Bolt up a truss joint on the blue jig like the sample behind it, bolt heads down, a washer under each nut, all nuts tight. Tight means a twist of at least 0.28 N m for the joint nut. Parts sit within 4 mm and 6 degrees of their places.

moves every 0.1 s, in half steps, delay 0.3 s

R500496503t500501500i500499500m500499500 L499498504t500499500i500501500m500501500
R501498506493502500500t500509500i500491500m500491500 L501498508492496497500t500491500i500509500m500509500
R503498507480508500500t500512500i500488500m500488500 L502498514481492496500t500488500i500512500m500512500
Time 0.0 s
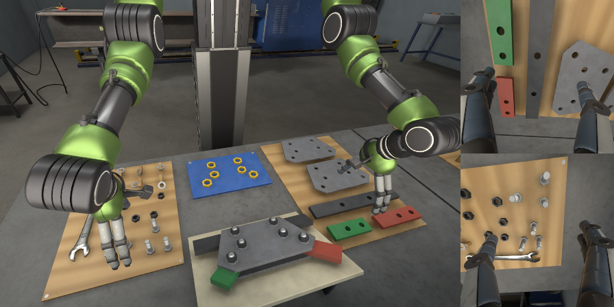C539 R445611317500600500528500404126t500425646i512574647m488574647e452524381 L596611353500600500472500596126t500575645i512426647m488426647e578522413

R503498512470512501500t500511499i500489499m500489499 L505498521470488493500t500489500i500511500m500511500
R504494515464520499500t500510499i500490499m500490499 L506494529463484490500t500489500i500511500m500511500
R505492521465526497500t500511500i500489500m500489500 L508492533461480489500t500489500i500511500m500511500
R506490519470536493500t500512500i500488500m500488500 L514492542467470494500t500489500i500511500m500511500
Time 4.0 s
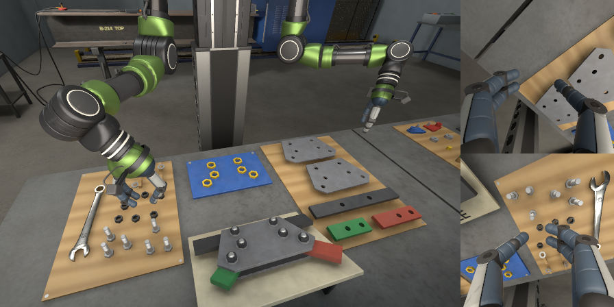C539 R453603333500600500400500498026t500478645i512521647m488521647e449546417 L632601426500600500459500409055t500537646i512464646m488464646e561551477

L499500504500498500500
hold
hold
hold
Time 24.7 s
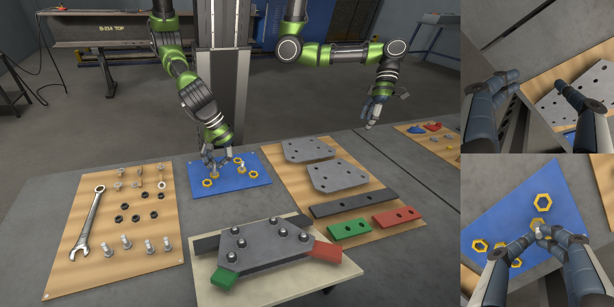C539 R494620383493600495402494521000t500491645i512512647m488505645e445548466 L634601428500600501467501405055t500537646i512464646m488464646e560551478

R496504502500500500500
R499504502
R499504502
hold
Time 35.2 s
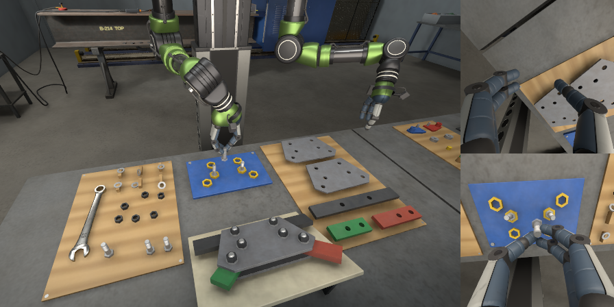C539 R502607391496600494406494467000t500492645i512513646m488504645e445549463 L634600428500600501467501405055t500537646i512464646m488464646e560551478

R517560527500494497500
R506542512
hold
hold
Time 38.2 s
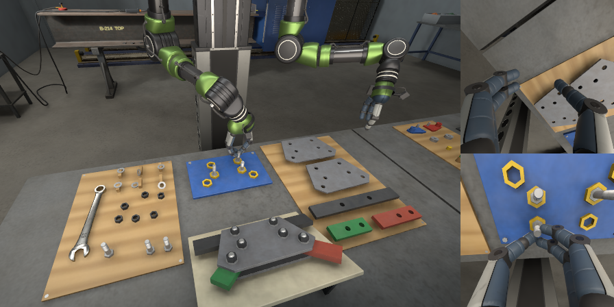C539 R513621402498600500405498468000t500492645i512513646m488504645e441549461 L634600428500600501467501405055t500537646i512464646m488464646e560551478

Rt500496500i500504500m500505500
Rt500490500i500508500m500510501
Rt500489500i500508500m500513501
Ri500504500m500511501
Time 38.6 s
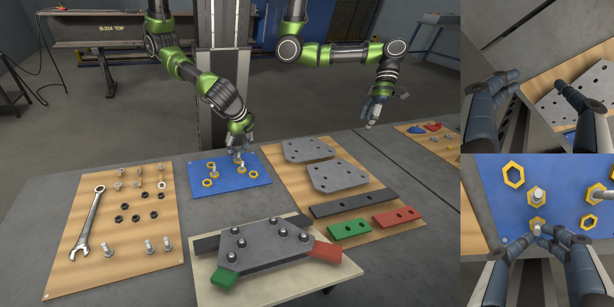C539 R513621402498600500405498468005t500489645i512516647m488507645e441549461 L634600428500600501467501405055t500537646i512464646m488464646e560551478

Rm500507501
Ri500499500
R497480500
R498446499
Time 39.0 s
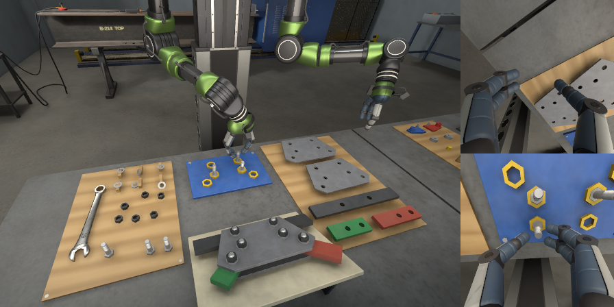C539 R513621402498600500405498468025t500479645i512522647m488520646e441549461 L634600428500600501467501405055t500537646i512464646m488464646e560551478

R484424484500502500500
R460426459500504500500
R436446432500508500500
R418468412500508500500
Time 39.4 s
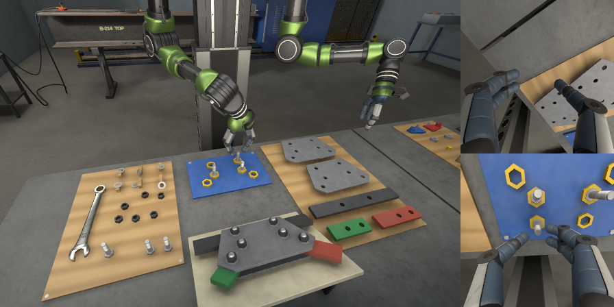C539 R512615402498600500405498468025t500478645i512521647m488521646e441549462 L634600428500600501467501405055t500537646i512464646m488464646e560551478

R408484402500510500500
R401494397500510500500
R399498398500510500500
R398500395500510500500
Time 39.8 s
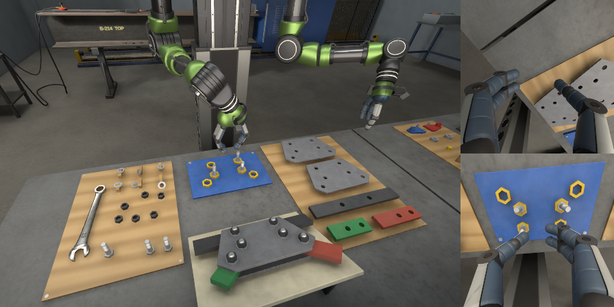C539 R501608389499600500404499472025t500478645i512521647m488521646e446549461 L634600428500600501467501405055t500537646i512464646m488464646e560551478

R400498396500510500500
R400498396499510502500
R401498397499510502500
R403500398499510502500
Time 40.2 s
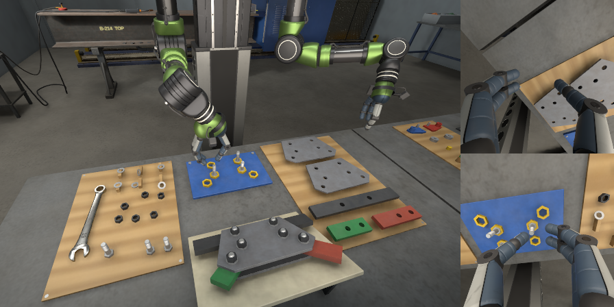C539 R486608373499600500403500477025t500478645i512521647m488521646e452550453 L634600428500600501467501405055t500537646i512464646m488464646e560551478

R403502398499510502500
R401502397500510500500
R401500397500510500500
R401498397500512500500
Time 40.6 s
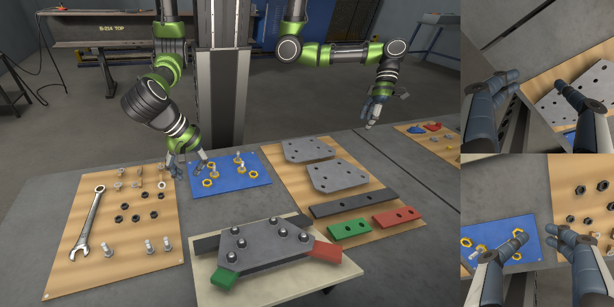C539 R473608358499600500402499482025t500478645i512521647m488521646e454551443 L634600428500600501467501405055t500537646i512464646m488464646e560551478

R401498397499510502500
R400498399499510502500
R399498398497510500500
R400498396498510499500
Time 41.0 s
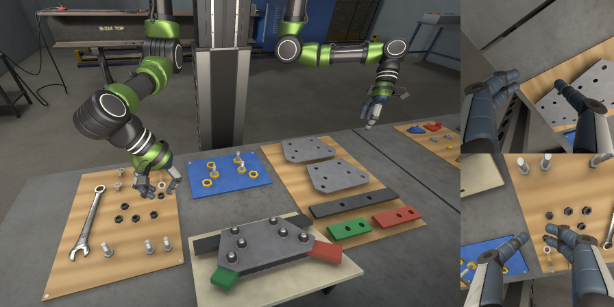C539 R458609342500600501401500488025t500478645i512521647m488521646e451548427 L634600428500600501467501405055t500537646i512464646m488464646e560551478

R407506403498510499500
R419518414500510500500
R440522440
R466516465499504502500
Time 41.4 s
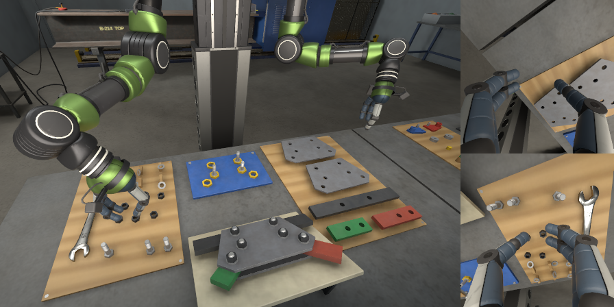C539 R442609325500600500400500493025t500478645i512521647m488521646e445542409 L634600428500600501467501405055t500537646i512464646m488464646e560551478

hold
hold
hold
hold
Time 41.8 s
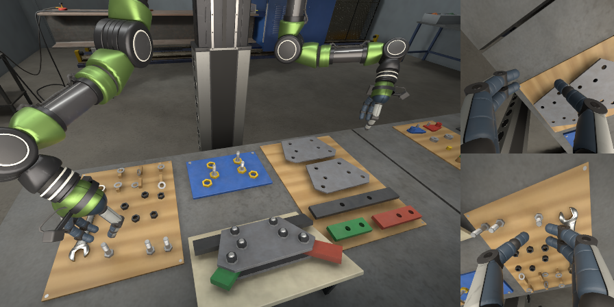C539 R433612315500600501400500497025t500478645i512521647m488521646e438533395 L633600428500600501467501405055t500537646i512464646m488464646e560551478

R500498500
hold
hold
R499520502
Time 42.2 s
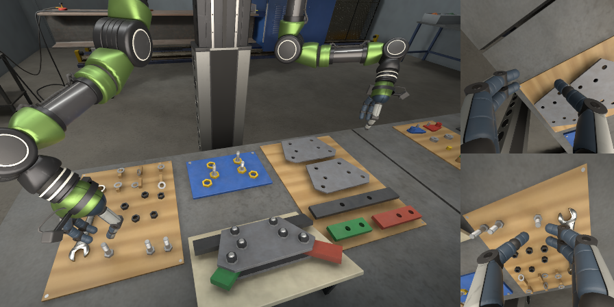C539 R433612315500600500400500497025t500478645i512521647m488521646e438533394 L634600428500600501467501405055t500537646i512464646m488464646e560551478

R499540502
R498552503
R498550503
R498534503
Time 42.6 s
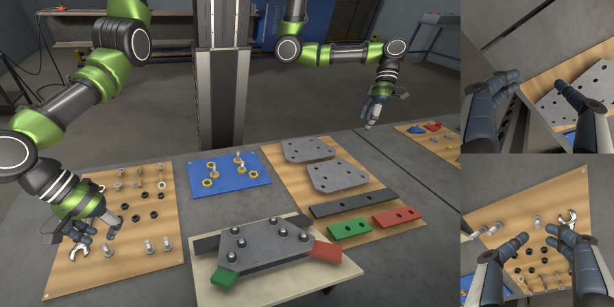C539 R432615314500600500400500497025t500478645i512521647m488521646e438532393 L634600428500600501467501405055t500537646i512464646m488464646e560551478

hold
hold
hold
hold
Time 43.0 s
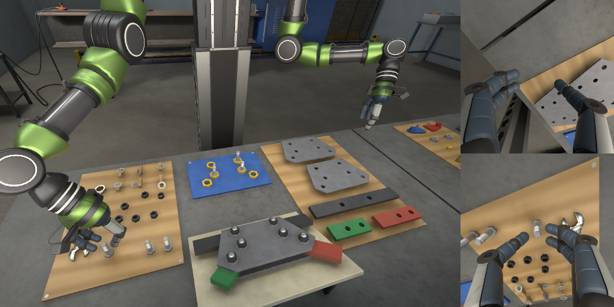C539 R432621315500600500400500497025t500478645i512521647m488521646e437529389 L634600428500600501467501405055t500537646i512464646m488464646e560551478

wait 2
Rt500504500i500496500m500497500
Rt500505500i500495500m500496500
Rt500505500i500495500m500496500
Rt500505500i500495500m500496500
Rt500505500i500495500m500496500
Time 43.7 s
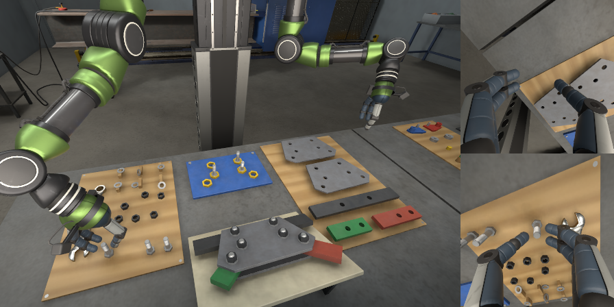C539 R432622315500600500400500497024t500479645i512520647m488520646e436529389 L634600428500600501467501405055t500537646i512464646m488464646e560551478

Rt500505500i500495500m500496500
Rt500505500i500495500m500496500
Rt500505500i500495500m500496500
Rt500499500i500499500m500496500
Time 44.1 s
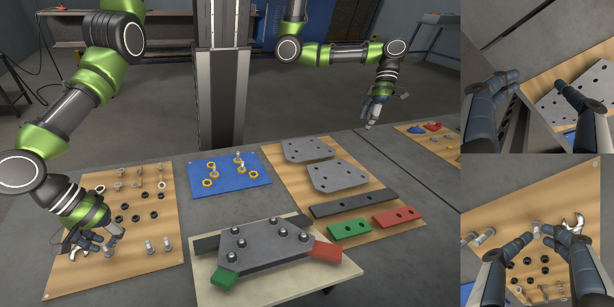C539 R432622315500600500400500497012t500485645i512514647m488515646e436529389 L634600428500600501467501405055t500537646i512464646m488464646e560551478

Rm500496500
Rt500499499m500495500
Rm500495500
R502496501t500501500i500498499m500501500
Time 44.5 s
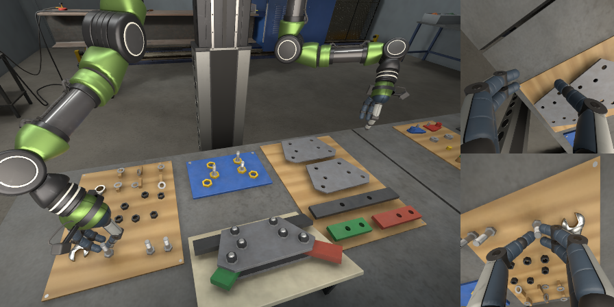C539 R432622315500600500400500497005t500488646i512512648m488511646e436529389 L634600428500600501467501405055t500537646i512464646m488464646e560551478

R502484501t500504499i500495498m500499499
R502468501i500496499m500500499
R502442501
R505422506i500496499
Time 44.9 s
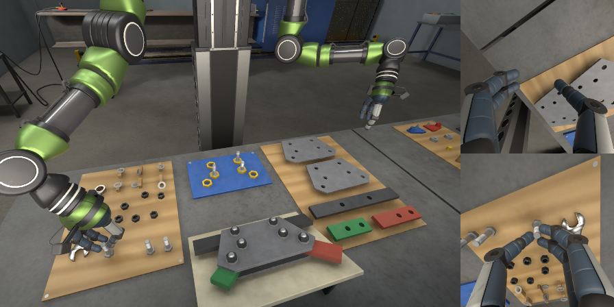C539 R432622315500600500400500497004t500487645i512511647m488506646e436529389 L634600428500600501467501405055t500537646i512464646m488464646e560551478

R521420530
R540432558499502502500
R560456588t500503499i500495498m500499500
R572478609499504502500t500504499
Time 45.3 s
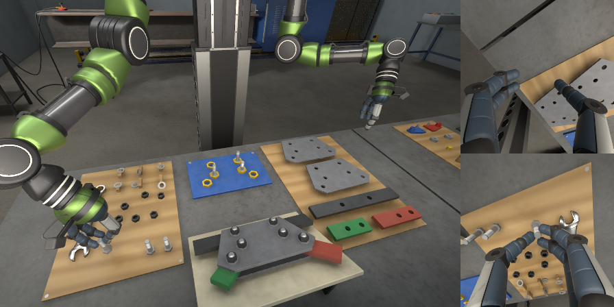C539 R433613315500600500400500497003t500488645i512511647m488506646e439534395 L634600428500600501467501405055t500537646i512464646m488464646e560551478

R580490619499504502500i500494498
R582496623t500505498m500498499
R583498624500504503500i500493498
R583502624
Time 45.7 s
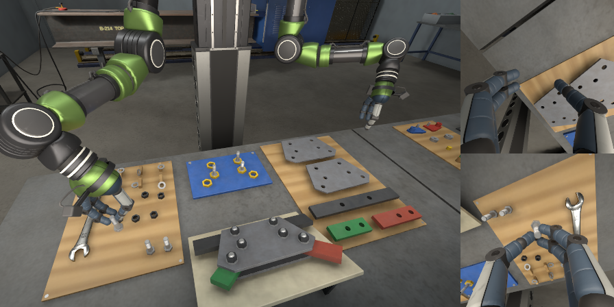C539 R441606327499600499400499498002t500489645i512511647m488506646e446544414 L634600428500600501467501405055t500537646i512464646m488464646e560551478

R585502622499504502500i500493497m500499500
R586502621499504502500
R584502620499504502500
R582502618499504502500
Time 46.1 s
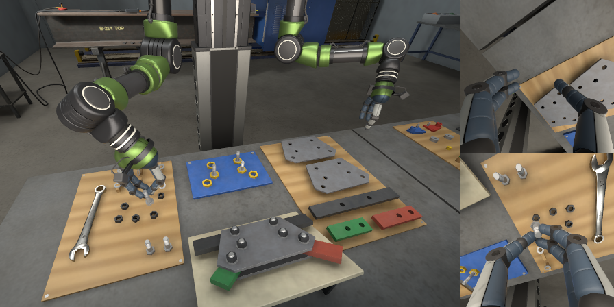C539 R453606344498600499400498500001t500490645i512511648m488504645e451549430 L634600428500600501467501405055t500537646i512464646m488464646e560551478

R580500619
R579498616499502502500
R579496616499504502500
R579498613
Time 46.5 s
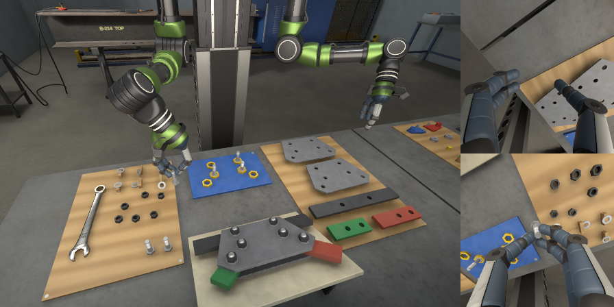C539 R467607363496600498400496502000t500490645i512511647m488504645e454551451 L634600428500600501467501405055t500537646i512464646m488464646e560551478

R576510606
R567526595500502500500
R547548571
R529564545
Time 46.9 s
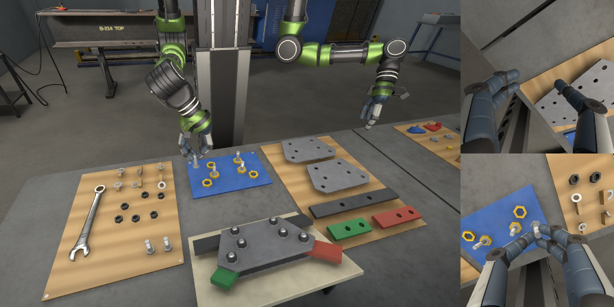C539 R480607381494600497400494504000t500490645i512511647m488504645e450548468 L634600428500600501467501405055t500537646i512464646m488464646e560551478

R512554524
hold
hold
hold
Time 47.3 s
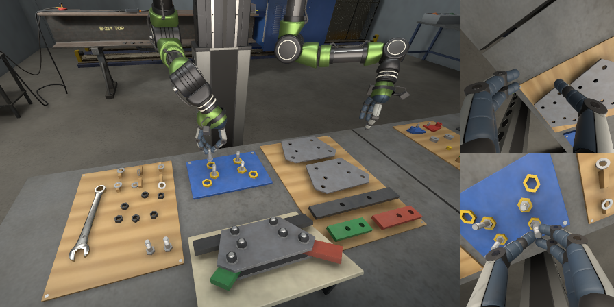C539 R489613393493600497400494505000t500490645i512511647m488504645e442546475 L634600428500600501467501405055t500537646i512464646m488464646e560551478

hold
hold
R499506504495512504500
R500512507491522509500
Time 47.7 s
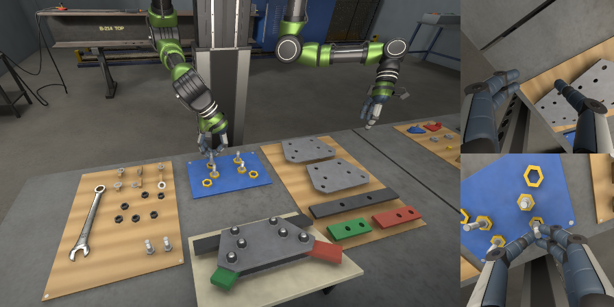C539 R489617395494600498400494505000t500490645i512511647m488504645e442546475 L634600428500600501467501405055t500537646i512464646m488464646e560551478

R500512507491520509500
R500508507
R499506504498502503500
R500504503500498500500
R500504503500502500500
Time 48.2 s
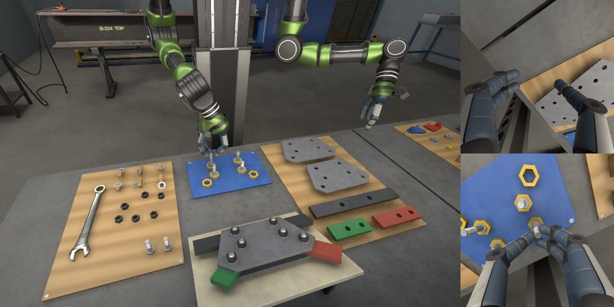C539 R489618395490599495401491514000t500490645i512511647m488504645e438545476 L634600428500600501467501405055t500537646i512464646m488464646e560551478

R502504504500506500500
R501504506500502500500
R496504505500496500500
R496504505
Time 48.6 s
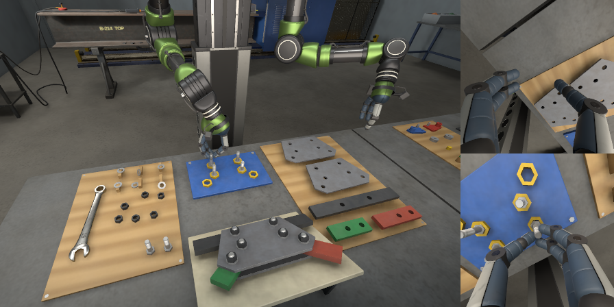C539 R489619396489599495402490514000t500490645i512511647m488504645e438545476 L634600428500600501467501405055t500537646i512464646m488464646e560551478

R498504503500500500500
R499506502
hold
hold
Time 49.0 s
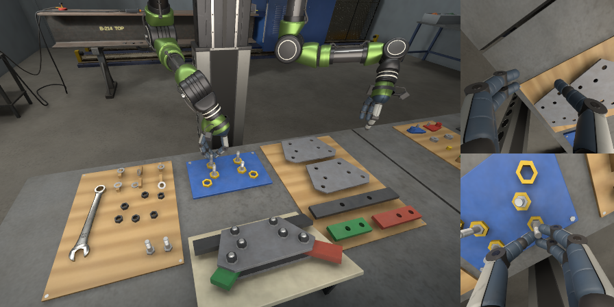C539 R489620396489599495402490514000t500490645i512511647m488504645e438545476 L634600428500600501467501405055t500537646i512464646m488464646e560551478

hold
R499502502
hold
Rt500502500i500496499
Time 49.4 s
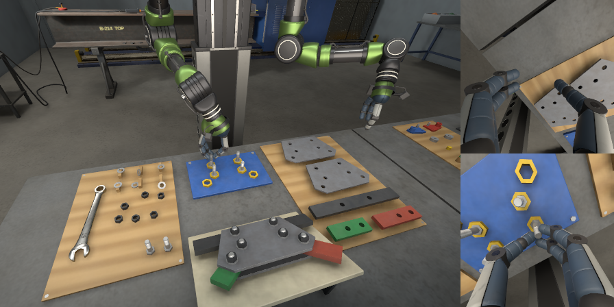C539 R489621396489599495402490515000t500490645i512510647m488504645e438545476 L634600428500600501467501405055t500537646i512464646m488464646e560551478

Rt500499500i500500501
Rt500498500i500502500m500502500
Rt500497499i500503499m500503500
Rt500496500i500504499m500505500
Rt500493500i500507500m500511501
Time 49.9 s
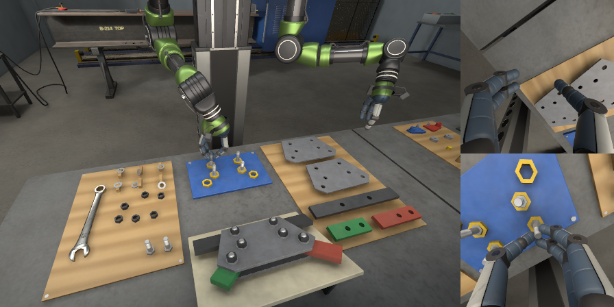C539 R489621396489599495402490515001t500489645i512511648m488504645e438545476 L634600428500600501467501405055t500537646i512464646m488464646e560551478

Rt500492500i500508500m500514501
Rt500494500m500511501
Rm500507501
hold
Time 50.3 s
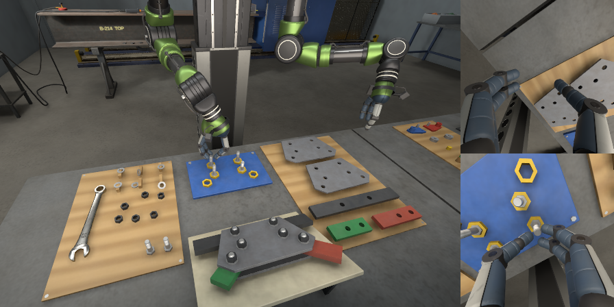C539 R489621396489599495402490515014t500483645i512517647m488511645e438545476 L634600428500600501467501405055t500537646i512464646m488464646e560551478

R498478499
R497442493
R491420471500504497500
R481422437500508497500
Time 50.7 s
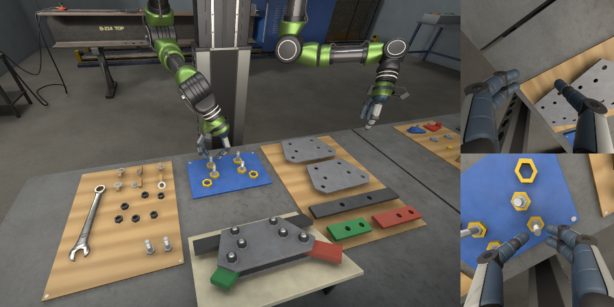C539 R489621396489599495402490515025t500478645i512521647m488520646e438545476 L634600428500600501467501405055t500537646i512464646m488464646e560551478

R471444400502510497500
R461468373504512495500
R454486359504514495500
R450496353502514494500
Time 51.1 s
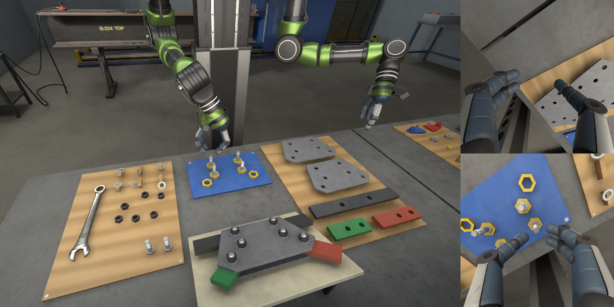C539 R488611392490599495402491517025t500478645i512522647m488520646e440545476 L634600428500600501467501405055t500537646i512464646m488464646e560551478

R453500353502514494500
R453500356501514496500
R455498357501514496500
R456496360499514494500
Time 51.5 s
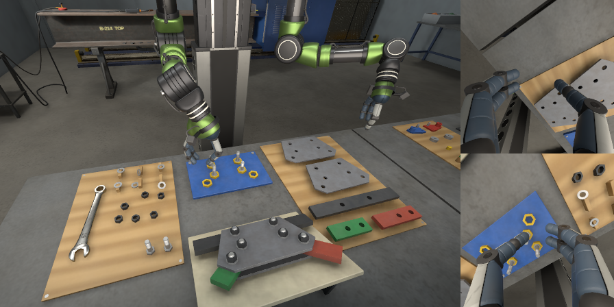C539 R482608368493600497403494524025t500478645i512522647m488520646e452550456 L634601428500600501467501405055t500537646i512464646m488464646e560551478

R457496358500514493500
R456496360500514493500
R458504366501514496500
R462518382501512496500
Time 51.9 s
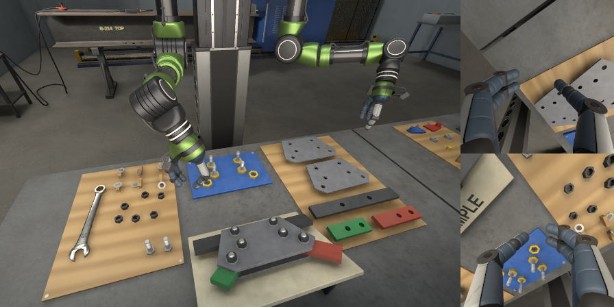C539 R476608348496600499405496531025t500478645i512522647m488520646e454550441 L634600428500600501467501405055t500537646i512464646m488464646e560551478

R470524412500510497500
R480518449
R491508479
hold
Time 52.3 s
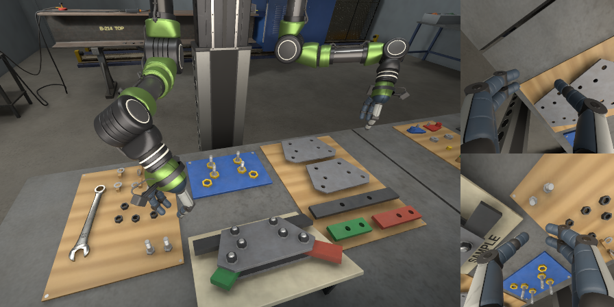C539 R469610325499600500408499538025t500478645i512522647m488520646e453545416 L634600428500600501467501405055t500537646i512464646m488464646e560551478

hold
hold
hold
R502516501500508500500
